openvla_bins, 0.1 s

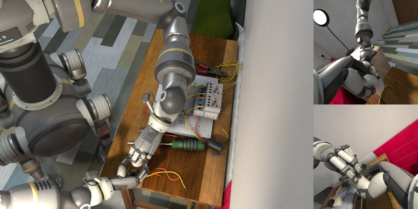R -58 170 837, 33 -68 65, 93 37 -8, 29, tips 14 18 104, 20 59 105, 5 60 105, -9 36 47, -18 35 43. L -55 146 815, -21 61 76, 55 -57 61, 29, tips 13 -13 105, 20 -54 105, 5 -55 106, -9 -35 50, -18 -34 45. Camera 1445, 0 -59 -81

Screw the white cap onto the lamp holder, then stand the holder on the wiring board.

128 128 128 130 124 123 45 128 128 128 128 128 128 128 128 128 128 128 128 128 128 128 128 128 128 120 148 153 47 128 128 128 128 128 128 128 128 128 128 128 128 128 128 128
